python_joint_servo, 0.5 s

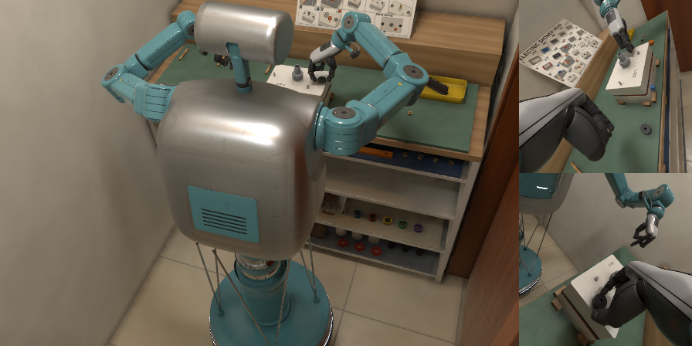R joints 87 28 -71 78 105 -77 -54, 532 -75 935, -1 0 -100, -17 99 0, 18, tips 14 24 125, 17 69 125, 6 44 69. L joints 61 58 -39 116 76 -76 5, 497 234 964, 0 0 -100, -74 67 0, 0, tips 21 -44 80, 17 -48 125, 7 -43 75. Torso joints 251. Base. Camera -765 -413 1984, 60 29 -74, 32 -94 -10
right.servo_j([1.510, 0.484, -1.241, 1.357, 1.836, -1.347, -0.941])
right.gripper.move(0.018)
right.move_thumb(0.014, 0.024, 0.125)
right.move_index(0.017, 0.069, 0.125)
right.move_middle(0.006, 0.044, 0.069)
left.servo_j([1.071, 1.012, -0.686, 2.031, 1.321, -1.326, 0.089])
left.gripper.move(0.000)
left.move_thumb(0.021, -0.044, 0.080)
left.move_index(0.017, -0.048, 0.125)
left.move_middle(0.007, -0.043, 0.075)
torso.move(0.251)
base.move(0.000, 0.000, 0.000)

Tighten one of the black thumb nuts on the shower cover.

right.gripper.move(0.001)
right.move_thumb(0.007, 0.042, 0.124)
right.move_index(0.025, 0.051, 0.122)
right.move_middle(0.006, 0.044, 0.068)
left.move_thumb(0.021, -0.045, 0.080)
